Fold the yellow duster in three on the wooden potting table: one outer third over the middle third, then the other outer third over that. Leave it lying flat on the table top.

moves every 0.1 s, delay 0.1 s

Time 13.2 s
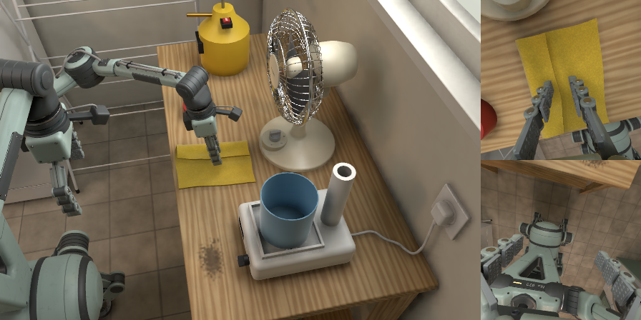C550 R428652362500600500519500402116e412630288 L486709427516599501510499401029e404668466

L502498486
L501492488
L499485488500500500503
L495481483502500500500
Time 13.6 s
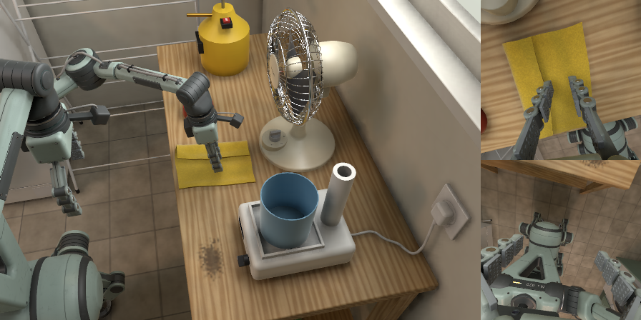C550 R428652362500600500519500402116e412630288 L487707421516599501511499401029e406666462

L490483478504500501500
L488487477504500501500
L487491479504500501500
L491494485503500500500
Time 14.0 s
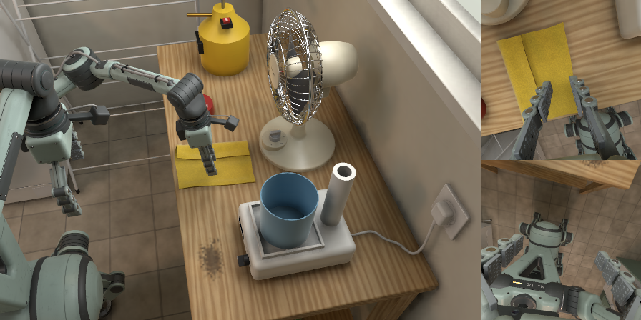C550 R428652362500600500519500402116e412630288 L482700412515599506511504401032e407661456

L494496491502500500500
L497499496
hold
hold
